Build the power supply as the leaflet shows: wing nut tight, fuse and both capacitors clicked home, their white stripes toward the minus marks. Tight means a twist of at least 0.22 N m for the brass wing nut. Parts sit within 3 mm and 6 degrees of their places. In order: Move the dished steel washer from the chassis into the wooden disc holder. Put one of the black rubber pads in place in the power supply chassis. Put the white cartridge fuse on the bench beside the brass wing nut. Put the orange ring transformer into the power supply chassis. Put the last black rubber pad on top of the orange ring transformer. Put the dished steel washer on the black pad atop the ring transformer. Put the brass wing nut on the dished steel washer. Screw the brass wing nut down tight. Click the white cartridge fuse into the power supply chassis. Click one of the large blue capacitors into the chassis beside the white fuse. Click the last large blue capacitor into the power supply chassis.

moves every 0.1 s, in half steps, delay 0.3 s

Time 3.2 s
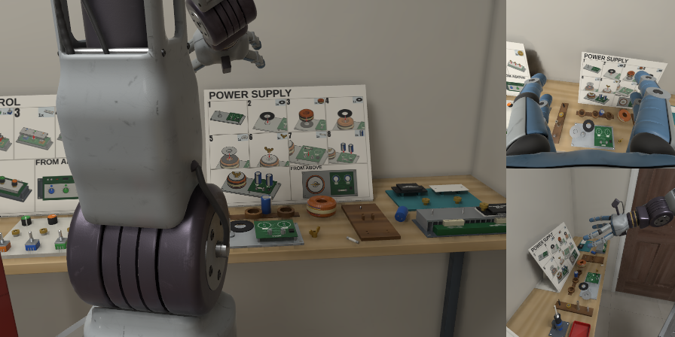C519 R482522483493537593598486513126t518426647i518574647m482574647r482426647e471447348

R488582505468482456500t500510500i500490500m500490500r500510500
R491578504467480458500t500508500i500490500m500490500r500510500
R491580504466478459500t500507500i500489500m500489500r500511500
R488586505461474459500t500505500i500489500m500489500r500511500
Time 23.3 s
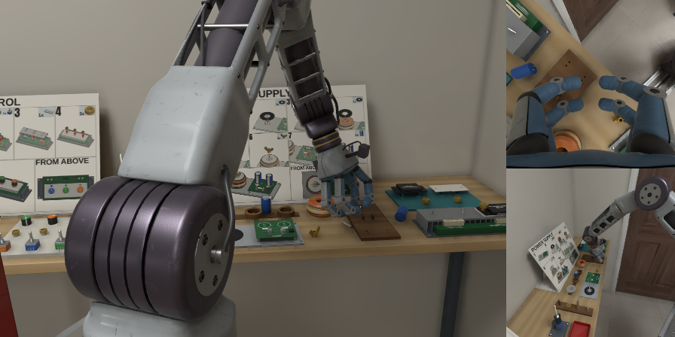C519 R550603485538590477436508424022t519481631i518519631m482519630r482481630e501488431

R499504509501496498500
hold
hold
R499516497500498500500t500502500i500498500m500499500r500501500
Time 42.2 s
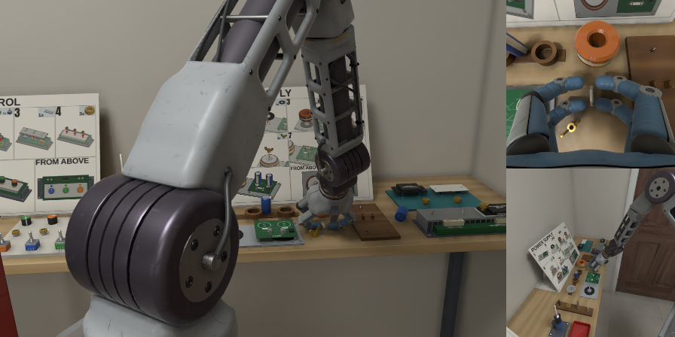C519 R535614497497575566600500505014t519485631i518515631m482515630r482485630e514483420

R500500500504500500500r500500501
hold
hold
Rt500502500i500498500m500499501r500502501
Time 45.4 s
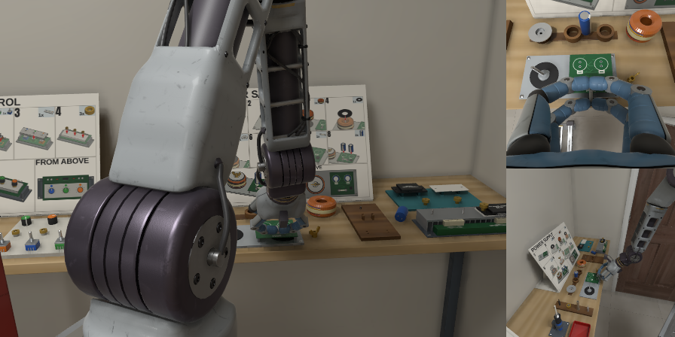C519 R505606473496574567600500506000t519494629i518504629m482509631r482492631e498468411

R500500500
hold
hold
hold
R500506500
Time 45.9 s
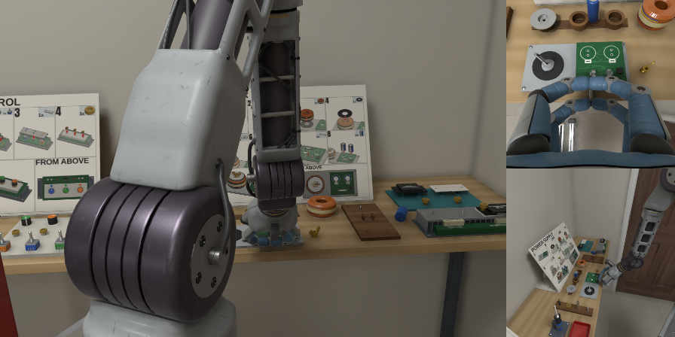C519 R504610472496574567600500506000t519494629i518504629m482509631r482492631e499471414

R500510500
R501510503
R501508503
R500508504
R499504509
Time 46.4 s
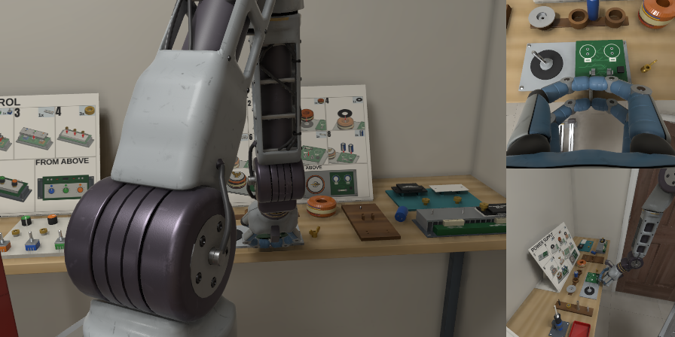C519 R504611472496574567600500506000t519494629i518504629m482509631r482492631e499472415

R500500512
R498500511
R498500511
R500500512
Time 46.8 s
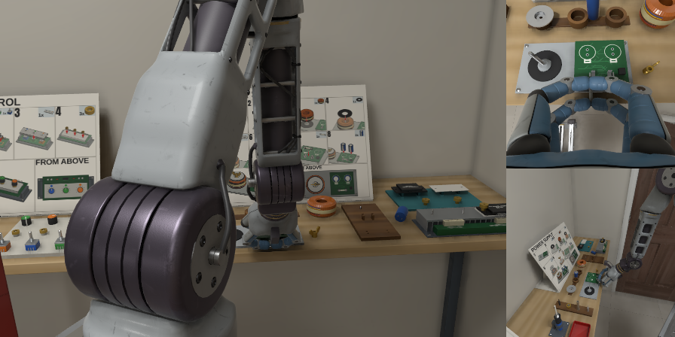C519 R504612474496574567600500506000t519494629i518504629m482509631r482492631e499473417

R500500512
R500500512
R498498511
R500500507
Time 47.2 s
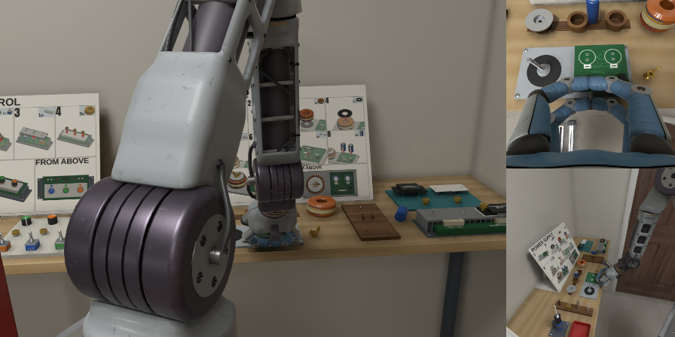C519 R503612476496574567600500506000t519494629i518504629m482509631r482492631e499473417

R502500504
R503500502
R506500501
R509500501
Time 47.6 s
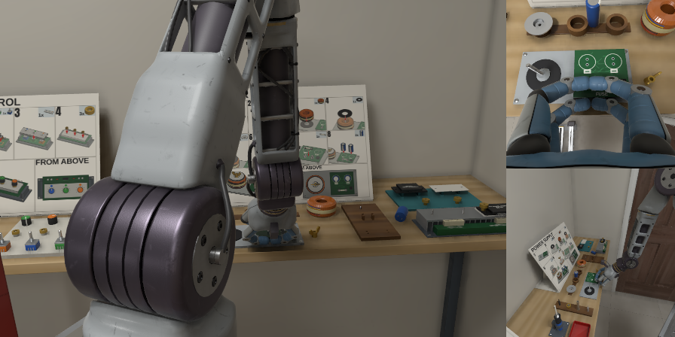C519 R504612478496574567600500506000t519494629i518504629m482509631r482492631e498473418

R511500502
R511500502
R512500500
R512500500
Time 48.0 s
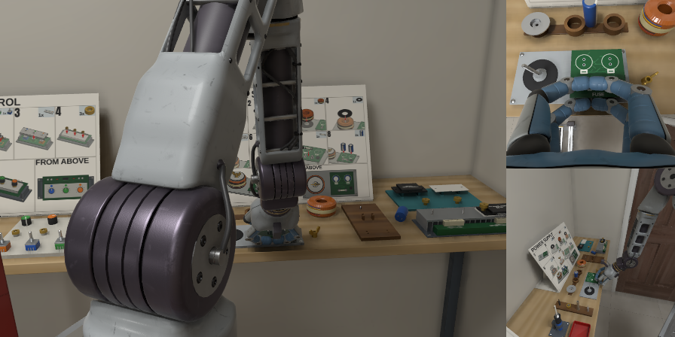C519 R505612478496574567600500506000t519494629i518504629m482509631r482492631e499474417

R511500502
R511500502
R512500500
R512500500
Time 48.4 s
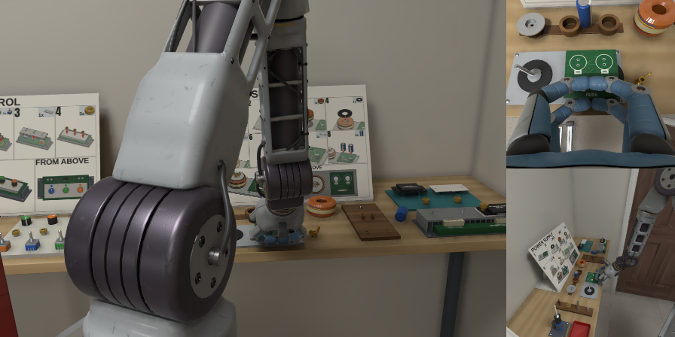C519 R508612478496574567600500506000t519494629i518504629m482509631r482492631e501474417

R511500502
R506500501
hold
hold
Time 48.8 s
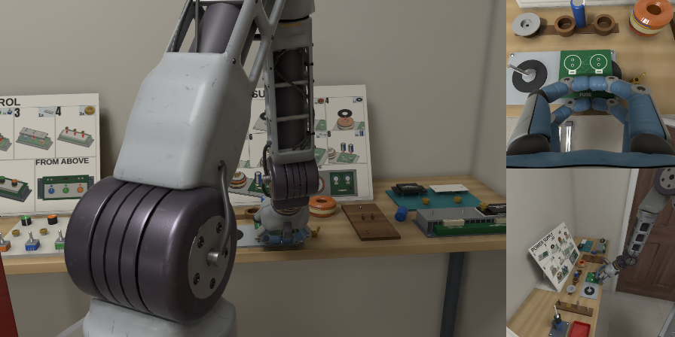C519 R510612478496574567600500506000t519494629i518504629m482509631r482492631e503474416

hold
R504500500498500499500
R507500500
R507500500
R506500501
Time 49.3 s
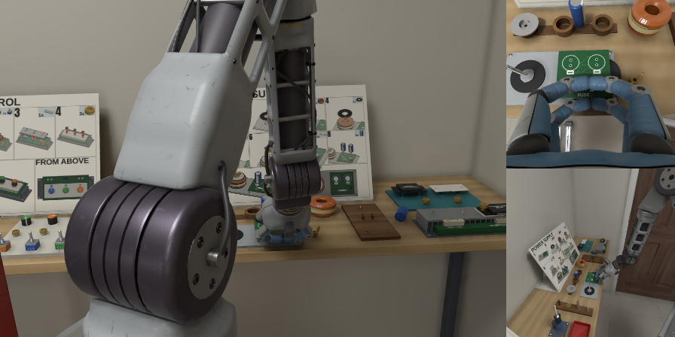C519 R511612478496575567600500506000t519494629i518504629m482509631r482492631e503474416

R506500501
R507500500
R507500500
R507500500
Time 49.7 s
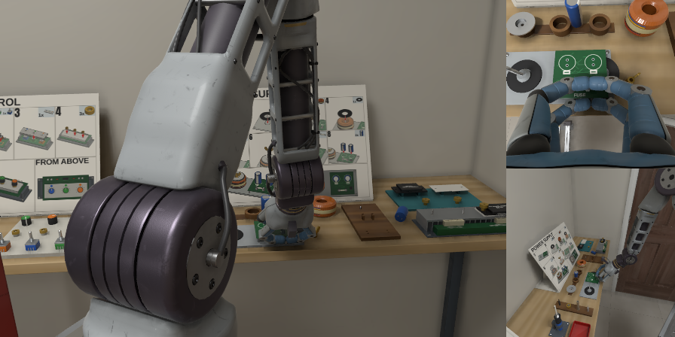C519 R512612479496575566600500506000t519494629i518504629m482509631r482492631e504474416

R506500501
R508500502
R508500502
R508500502
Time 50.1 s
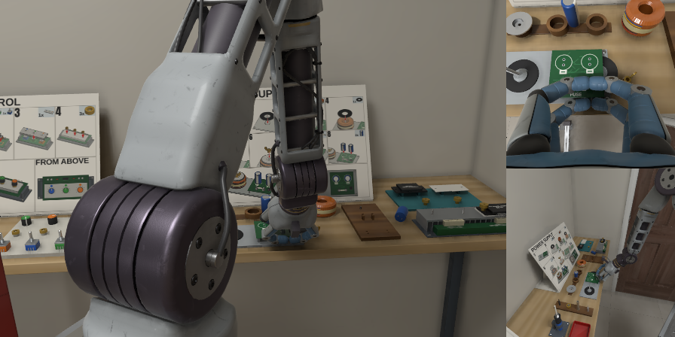C519 R514612478496575566600500506000t519494629i518504629m482509631r482492631e505474416

hold
R499500502
hold
hold
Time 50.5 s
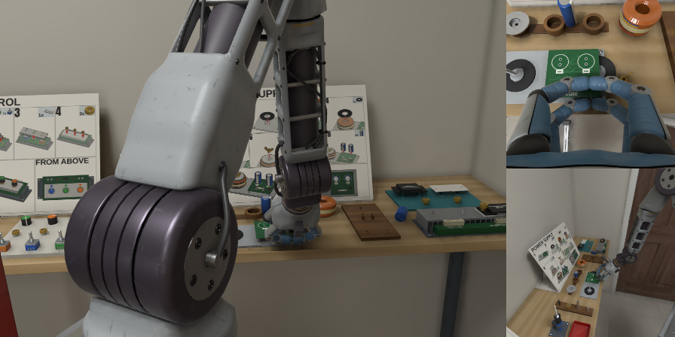C519 R515612478496575566600500506000t519494629i518504629m482509631r482492631e505474415

hold
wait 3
R499500497
R497500489
R498498480
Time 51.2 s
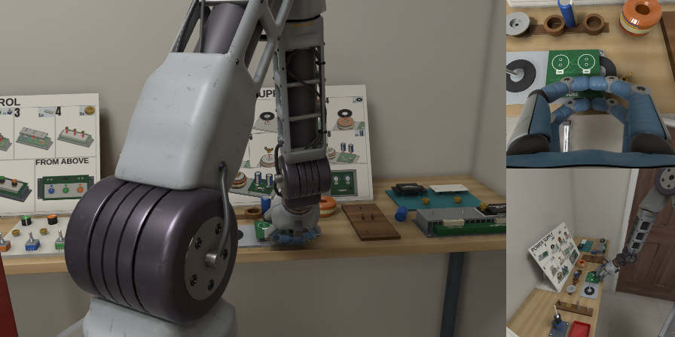C519 R515612478496575566600500506000t519494629i518504629m482509631r482492631e505474415

R500498477
R501496478
R500494484
R501490491
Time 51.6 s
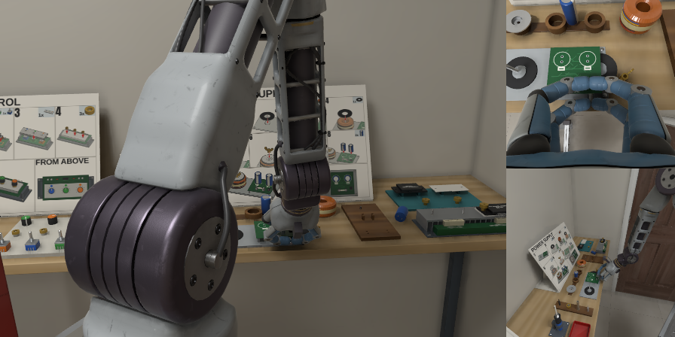C519 R514612476496575566600500506000t519494629i518504629m482509631r482492631e506473414

R502482497
R504474500
R513462505502504501500
R526460510502508501500
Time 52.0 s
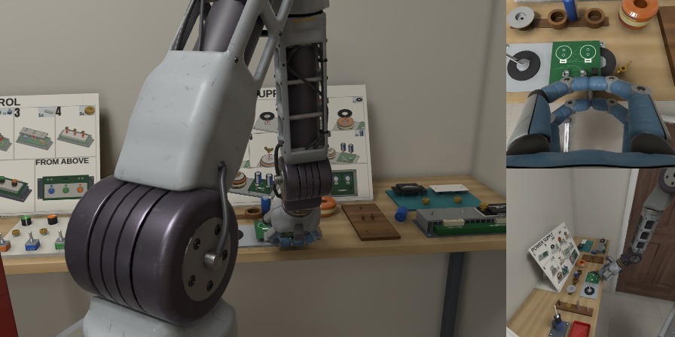C519 R515610473496575566600500506000t519494629i518504629m482509631r482492631e505471411

R552480523504514500500
R573508533505518499500
R583520536505520499500
R583520536505520499500
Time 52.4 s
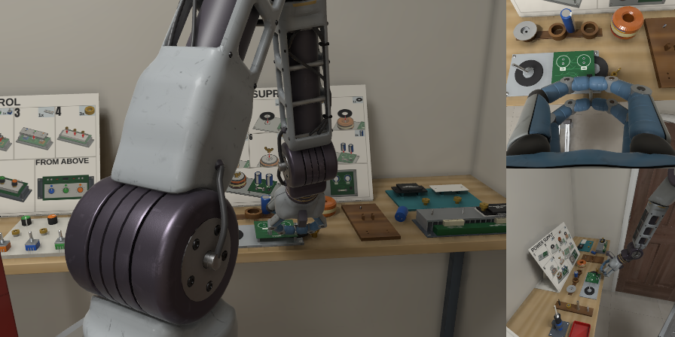C519 R519602474499574567600500502000t519494629i518504629m482509631r482492631e505468406

R570528531505520499500
R552532523504516500500
R528532511503510499500
R510530503
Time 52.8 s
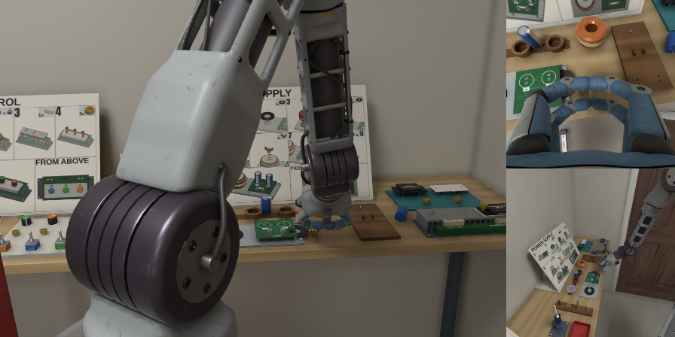C519 R537606482509571570599500487000t519494629i518504629m482509631r482492631e513475412

R502520501
hold
hold
hold
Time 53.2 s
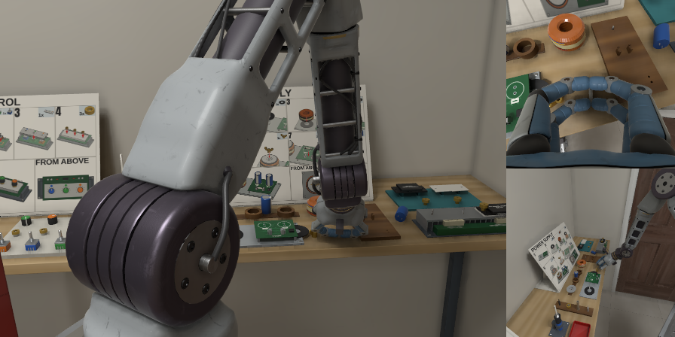C519 R542613484513570570598500481000t519494629i518504629m482509631r482492631e516480416

Rr500516490
Rt500504497i500493495m500489492r500510492
Rt500496500i500503499m500499497r500501497
Rt500491502i500510502m500506500r500493500
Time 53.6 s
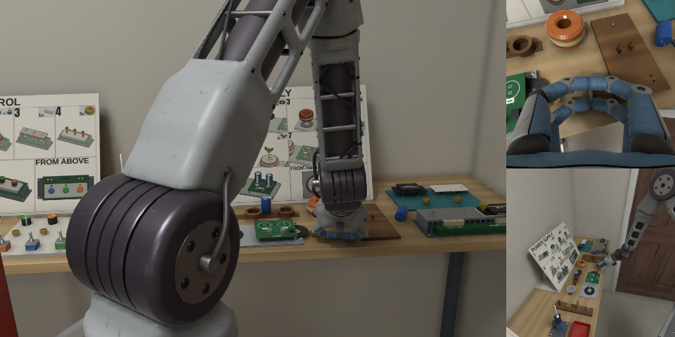C519 R542613484514570570598500481000t519494629i518504629m482509631r482492631e516480416

Ri500511502m500507500r500492500
Ri500508502m500507501
Rr500497500
Rm500501500
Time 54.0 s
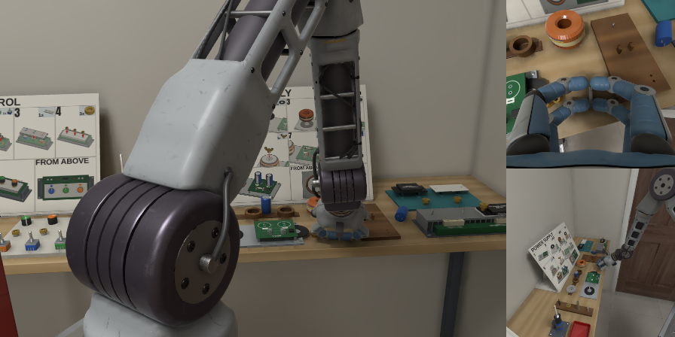C519 R542613484514570570598500481009t519486630i518512630m482512630r482487630e516480416

hold
R500498500
hold
R500494500
R500488500
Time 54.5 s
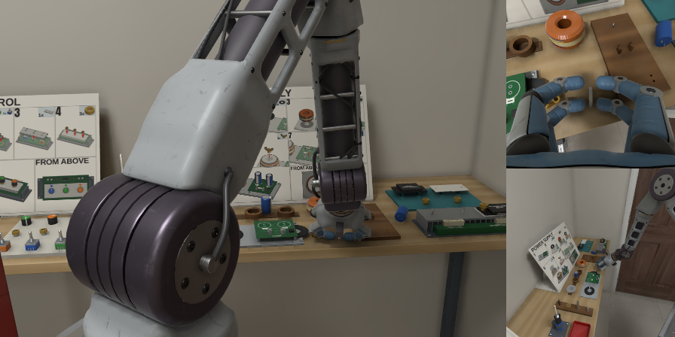C519 R542613484514570570598500481015t519485631i518515631m482516631r482484630e516480416

R500478500
R500472500
R500478500
hold
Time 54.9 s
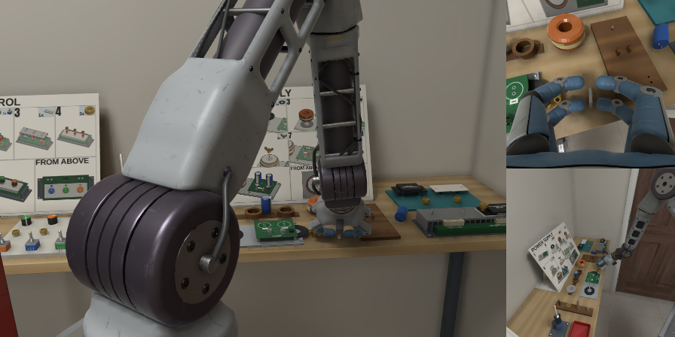C519 R542611484514570570598500481015t519485631i518515631m482516631r482484630e515478414

hold
R500482500
R500468500
R500474500
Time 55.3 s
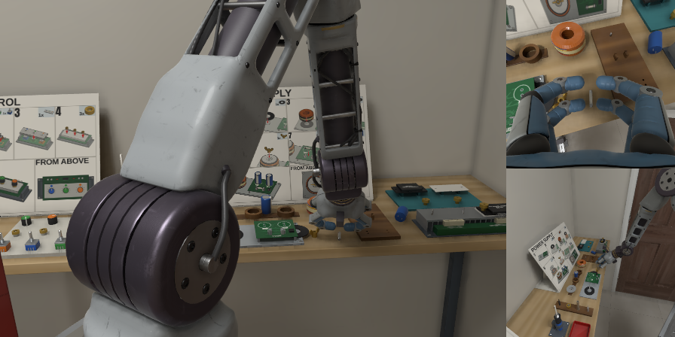C519 R542608484514570570598500481015t519485631i518515631m482516631r482484630e514476413

hold
hold
hold
Rt500498502i500502503m500502503r500498503
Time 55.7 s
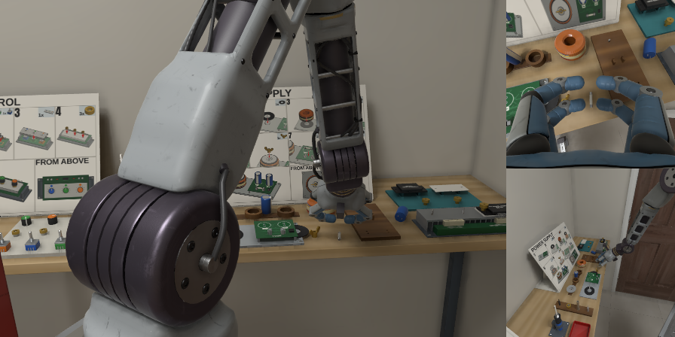C519 R542603484514570570598500481015t519485631i518515631m482516631r482484630e512473410

Rt500487510i500514511m500514511r500486511
Rt500467517i500536518m500535518r500465518
Rt500454513i500548513m500547513r500453513
Rt499460505i500542504m500542504r500458504
Rt499476499i500526498m500526498r500474498
Rt500488498
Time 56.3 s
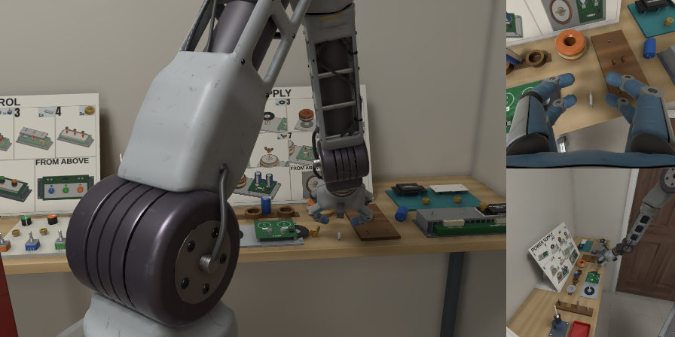C519 R542603484514570570598500481079t519453648i518548649m482548649r482452648e512473410

Rt500494499
hold
R500498504t500505500i500498500m500499500r500502500
R495492525503498499500t500512500i500495500m500495500r500506500
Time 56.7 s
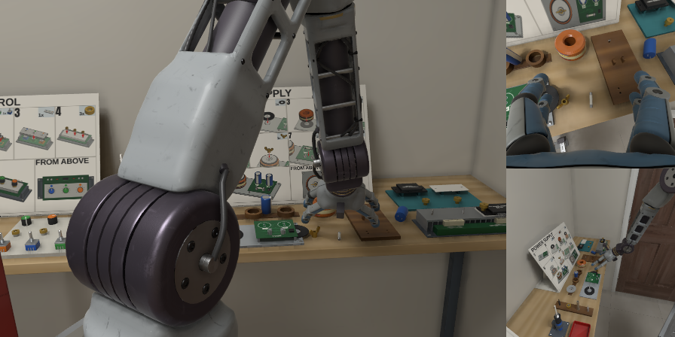C519 R542603484514570570598500481126t518428647i518574647m482573647r482427647e512473410

R490484550504496500500t500512500i500492500m500492500r500509500
R484478572504494500500t500509500i500490500m500490500r500510500
R484474583507494500500t500506500i500490500m500490500r500510500
R483476585508494498500t500505500i500490500m500489500r500510500
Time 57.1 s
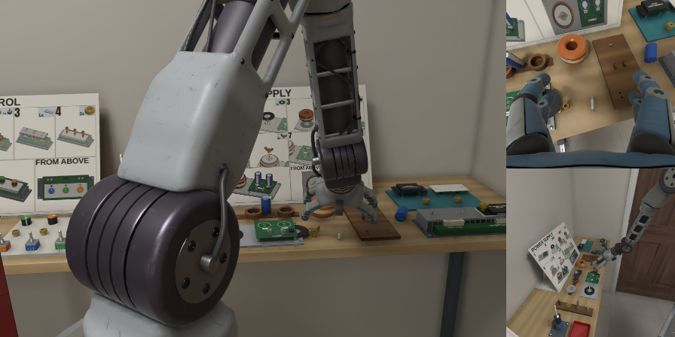C519 R541602490512569572599500483116t518437647i518569647m482568647r482433647e511473411

R484480576507494500500t500504500i500490500m500489500r500511500
R488492560504496500500t500504500i500490500m500490500r500505500
R493504544503496499500t500505500i500496500m500496500r500505500
R498508524t500506500i500496500m500497500r500503500
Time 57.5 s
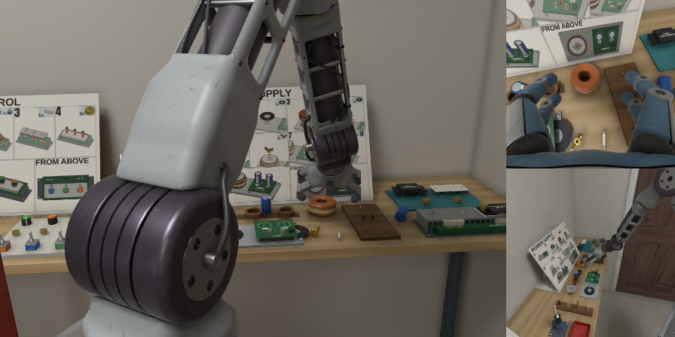C519 R537596507509565575599500487096t518444647i518556647m482555647r482446647e507476416

Rt500502500i500491500m500491500r500511500
Rt500497500i500500499m500500499r500501500
Rt500499500i500501500m500501500r500499500
R500502500t500502500
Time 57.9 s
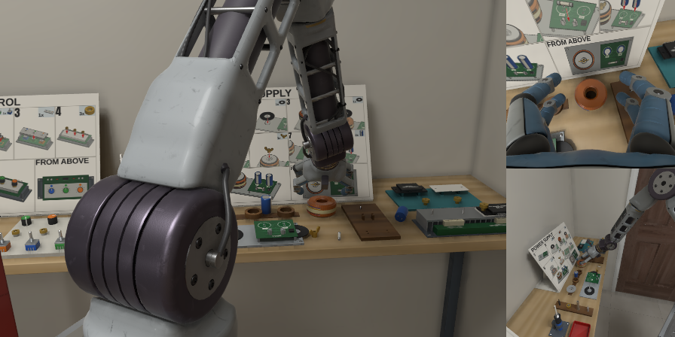C519 R536597513508564576599500489082t518450647i518548647m482548647r482452647e507478419

R500518507m500501500
R500532512
R501540514501502498500
R502536513
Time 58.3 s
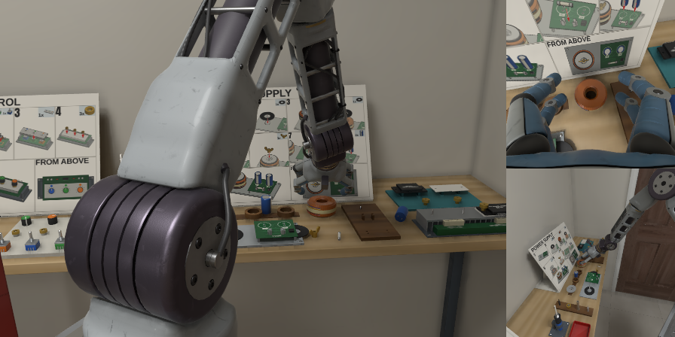C519 R536598514508564576599500489083t518450647i518549647m482549647r482451647e507479420

R502532513
R501522510
R500512504
R500504500
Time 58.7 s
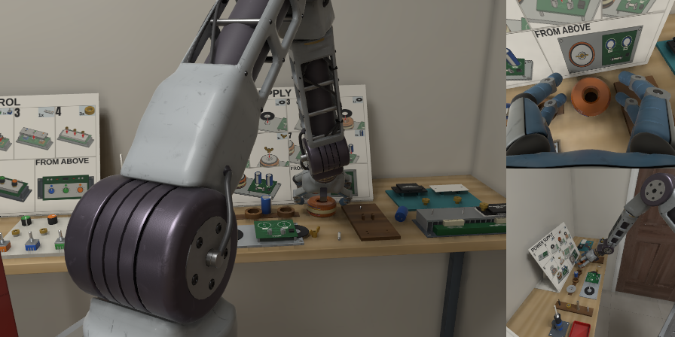C519 R537606517509564576599499488083t518451647i518549647m482549647r482451647e509485426

hold
hold
Rt500502500i500499500m500498500r500501500
Rt500505500i500496500m500495500r500505500
Rt500508500i500492500m500492500r500508500
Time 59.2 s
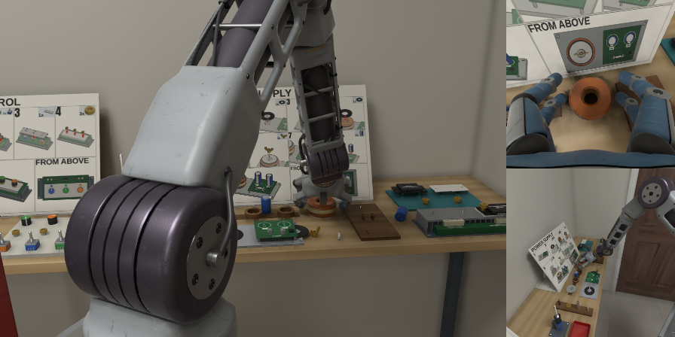C519 R537608517510564576599499488083t518451647i518549647m482548647r482451647e509487427

Rt500510500i500490500m500490500r500511500
Ri500489500m500489500r500511500
Rt500507500i500489500m500488500r500512500
Rt500508500i500488500m500501500r500499500
Rt500505500i500495500
